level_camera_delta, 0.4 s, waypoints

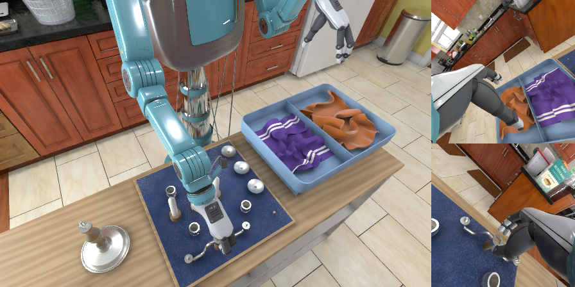R 20 623 226, 0 100 0, 50 0 -87, 37, tips 15 22 124, 24 74 125, 6 74 125. L 317 341 659, 0 100 0, -70 0 72, 96, tips 15 12 123, 21 -106 124, 4 -106 125. Base. Camera 713, 1 75 66, 100 -2 0

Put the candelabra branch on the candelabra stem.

R500516499500500500502t500498500i500500501m500500501 L500500500 B500500500
